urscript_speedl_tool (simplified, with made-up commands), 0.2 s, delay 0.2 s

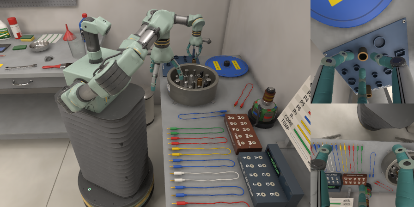R 15 544 853, 0 100 0, 45 0 89, 142, tips 0 -82 147, 71 41 147, -71 41 147. L 257 780 1502, 0 100 0, 14 0 -99, 43, tips 0 29 146, 26 -15 147, -25 -15 146. Base. Camera 1707, -2 63 78, 100 2 0

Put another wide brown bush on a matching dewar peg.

right: speedl(in_tool([0.000, 0.000, 0.000, 0.00, 0.00, 0.00]), a=5)
right: rq_move(0)
right: set_thumb([0.000, 0.000, 0.000])
right: set_index([0.000, 0.000, 0.000])
right: set_middle([0.000, 0.000, 0.000])
left: speedl(in_tool([-0.001, 0.001, 0.013, 0.00, 0.00, 0.00]), a=5)
left: rq_move(178)
left: set_thumb([0.000, 0.000, 0.000])
left: set_index([0.000, 0.000, 0.000])
left: set_middle([0.000, 0.000, 0.000])
set_base([0.000, 0.000, 0.00])
